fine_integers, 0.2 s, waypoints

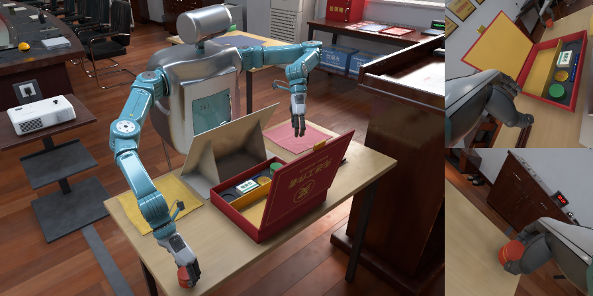R 659 -483 49, 0 0 -100, 100 4 0, 46, tips 15 12 125, 22 73 126, 4 73 125. L 480 156 203, 0 0 -100, -82 57 0, 57, tips 15 -11 124, 21 -82 125, 4 -83 125. Base. Camera 1229 -755 854, -68 50 -53, 61 79 -5
65851,-48276,4946,-21721,-22650,-26,4558,1529,1220,12457,2155,7256,12567,417,7300,12536,48035,15591,20319,-14480,27827,27,5681,1515,-1075,12413,2142,-8237,12520,388,-8275,12530,0,0,0

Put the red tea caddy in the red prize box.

64394,-45911,7746,-19452,-24410,-176,3067,1585,2352,12363,2114,6452,12432,425,6874,12436,48019,15594,20332,-14479,27823,27,5665,1498,-1089,12414,2137,-8191,12521,390,-8295,12533,-10,-20,5
